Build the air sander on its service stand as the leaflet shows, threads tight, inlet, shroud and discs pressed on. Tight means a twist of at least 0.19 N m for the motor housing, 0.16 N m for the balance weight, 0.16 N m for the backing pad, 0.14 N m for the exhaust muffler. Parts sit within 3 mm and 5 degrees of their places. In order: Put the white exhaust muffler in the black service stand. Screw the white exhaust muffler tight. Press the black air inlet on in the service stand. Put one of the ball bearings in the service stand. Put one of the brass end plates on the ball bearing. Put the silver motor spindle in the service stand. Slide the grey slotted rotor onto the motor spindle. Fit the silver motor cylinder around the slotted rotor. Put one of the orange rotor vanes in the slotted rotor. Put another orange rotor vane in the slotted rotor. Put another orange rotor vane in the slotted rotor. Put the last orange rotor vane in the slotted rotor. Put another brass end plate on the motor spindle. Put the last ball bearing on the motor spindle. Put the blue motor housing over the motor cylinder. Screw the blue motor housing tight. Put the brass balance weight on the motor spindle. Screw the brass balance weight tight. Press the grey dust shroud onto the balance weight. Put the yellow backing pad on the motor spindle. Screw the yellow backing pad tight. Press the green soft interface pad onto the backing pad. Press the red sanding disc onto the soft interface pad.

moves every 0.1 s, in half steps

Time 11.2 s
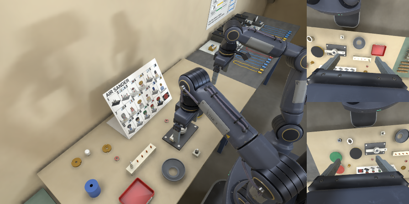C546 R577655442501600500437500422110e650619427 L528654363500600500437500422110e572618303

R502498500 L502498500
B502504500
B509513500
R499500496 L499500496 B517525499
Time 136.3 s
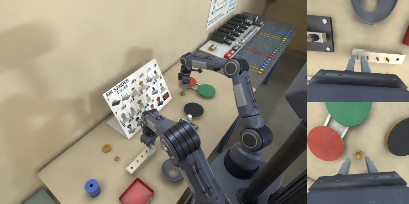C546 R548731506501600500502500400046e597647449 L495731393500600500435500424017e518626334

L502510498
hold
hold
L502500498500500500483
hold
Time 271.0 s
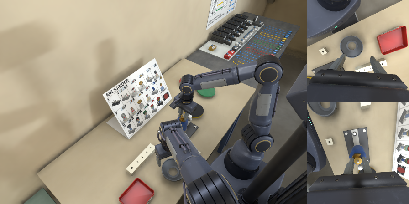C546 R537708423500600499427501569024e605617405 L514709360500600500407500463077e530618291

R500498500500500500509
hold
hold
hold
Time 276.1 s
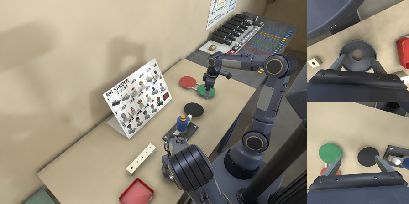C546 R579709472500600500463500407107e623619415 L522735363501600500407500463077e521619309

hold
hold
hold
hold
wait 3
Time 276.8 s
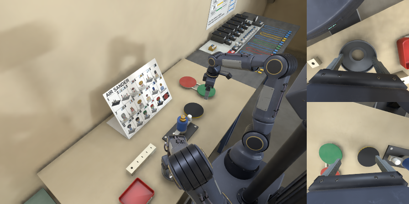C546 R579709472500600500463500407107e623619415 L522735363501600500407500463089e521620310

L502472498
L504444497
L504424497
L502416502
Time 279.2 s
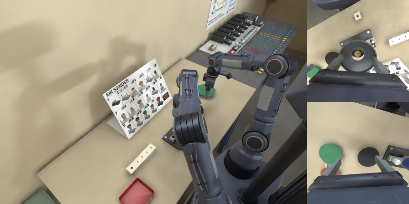C546 R579709472500600500463500407107e623619415 L537698422501600500407501463089e527627345

L499510496
L499502496
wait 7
L499498496
hold
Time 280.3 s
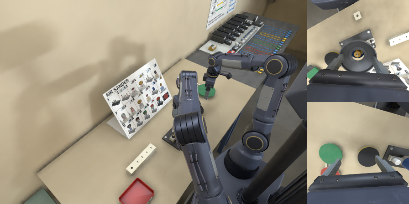C546 R579709472500600500463500407107e623619415 L536699422501600500407501463089e527627345

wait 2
L501498496500500500507
L503500495
L503504493
L503508493
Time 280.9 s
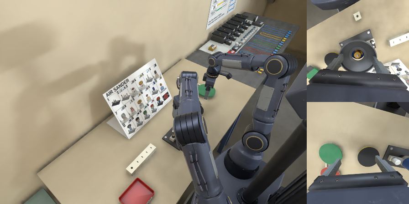C546 R579709472500600500463500407107e623619415 L537700422501600500407501463089e527627345

L501510496
L499510496
L499510496
L500508498
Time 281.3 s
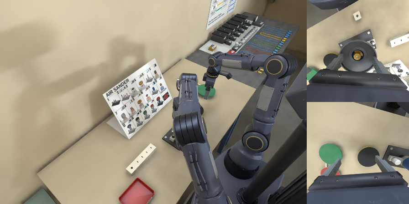C546 R579709472500600500463500407107e623619415 L537702421501600500407501463089e526628345

L502510498
L501510496
L501508496
L502508498
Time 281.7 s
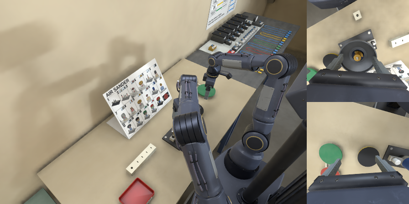C546 R579709472500600500463500407107e623619415 L537704421501600500407501463089e526628345

L502514498
L500498498500500500500
hold
hold
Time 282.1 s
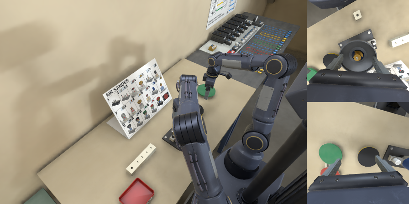C546 R579709473500600500463500407107e623619415 L537704422501600501407501463089e526628345

hold
hold
L502500498
hold
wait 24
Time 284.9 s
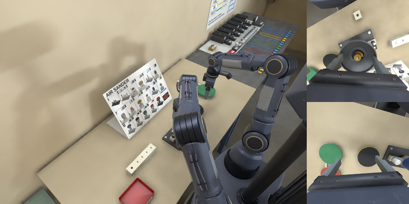C546 R579709472500600500463500407107e623619415 L537704422501600500407501463089e526628346

hold
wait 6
L502498498500502500500
L500502498498506500500
L500504498498510500500
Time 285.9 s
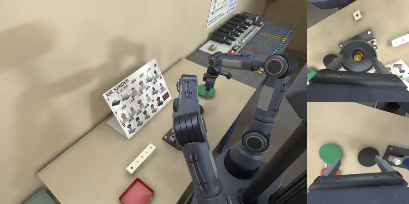C546 R579709472500600500463500407107e623619415 L537704422501600500406500465089e526628346

L500506500500512500500
L500506498502514500500
L499508496500514500500
L499506496500514500500
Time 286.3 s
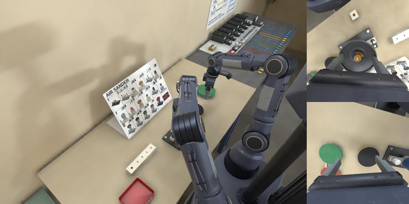C546 R579709472500600500463500407107e623619415 L537706422501600500403501474089e525629347

L499508496500514500500
L499506494500516500500
L501506494500520500500
L501506496500520500500
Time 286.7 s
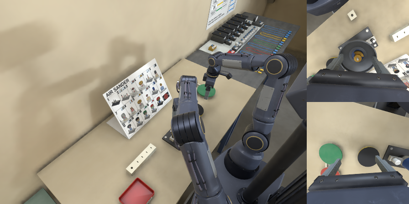C546 R579709472500600500463500407107e623619415 L537706422501600500402500480089e525629346

hold
L502506498
L502506498500510500500
L499506496
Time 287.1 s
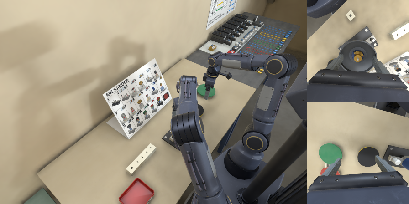C546 R579709472500600500463500407107e623619415 L537706422500600500401500485089e525629347

hold
hold
hold
hold
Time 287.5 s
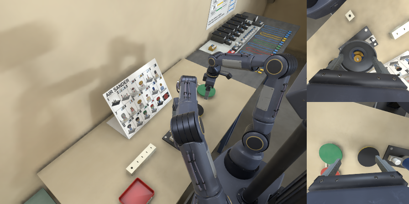C546 R579709472500600500463500407107e623619415 L537706422501600500401501486089e524629347

hold
hold
hold
L499502496
L499500496
L499498496
L499496496
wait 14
L499496496500502500490
L499496496500502500490
L499496496500502500490
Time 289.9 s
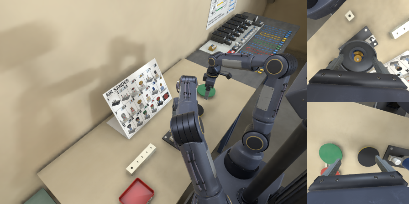C546 R579709472500600500463500407107e623619415 L537706422501600500401501487089e524629346

hold
L500498498500500500496
hold
hold
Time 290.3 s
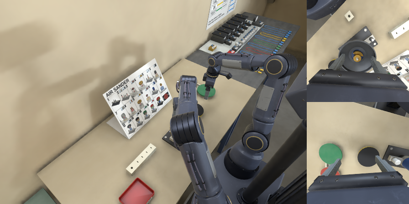C546 R579709472500600500463500407107e623619415 L536706422501600500401500488076e524629346

L502498498
R496508493 L501486496
R490528482 L503460495
R486550470 L496446480
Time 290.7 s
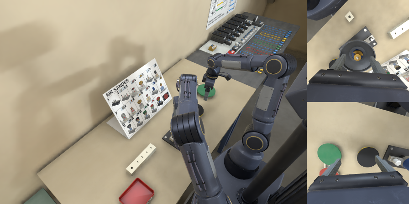C546 R578712471500600500463500407107e622619415 L537702422501600500401500487075e525628346

R481572459 L484452452500496500500
R479578457 L470470425500494500500
R478568462 L464488405500494500500
R482552471 L461498400500492500500
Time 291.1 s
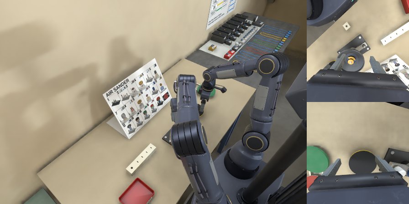C546 R573728463500600500463500407107e616620418 L531695408500600500401500484075e523622331

R488536480 L461502400500492500500
R494522489 L461500400500492500500
R497508495 L461496400498492500500
L461496400498492500500
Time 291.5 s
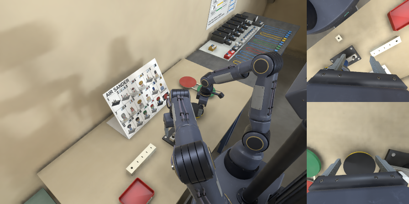C546 R571733461500600500463500407107e613621420 L522695386500600500402500478075e524618310

L463498401498494500500
L464506403500494500500
L467518409500492500500
L477534427
